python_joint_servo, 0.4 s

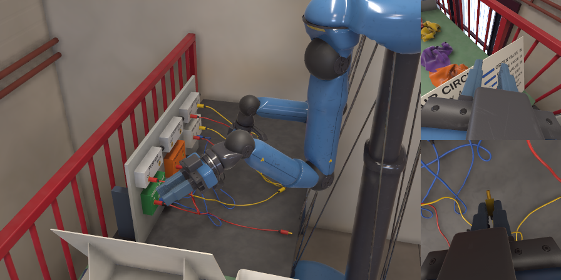R joints -28 -9 114 -8 -93 36, 395 -84 155, 25 -2 -97, -16 -99 -2, 12. L joints 44 -7 139 0 -62 1, 415 536 434, 68 65 -34, 70 -72 0, 28. Torso joints 806. Base. Camera 32 1381 1157, 25 -81 -53, -96 -28 -3
right.servo_j([-0.485, -0.165, 1.992, -0.136, -1.617, 0.629])
right.gripper.move(0.012)
left.servo_j([0.760, -0.123, 2.425, -0.008, -1.081, 0.009])
left.gripper.move(0.028)
torso.move(0.806)
base.move(0.000, 0.000, 0.000)

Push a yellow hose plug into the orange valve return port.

right.servo_j([-0.489, 0.032, 1.825, -0.185, -1.483, 0.475])
right.gripper.move(0.000)
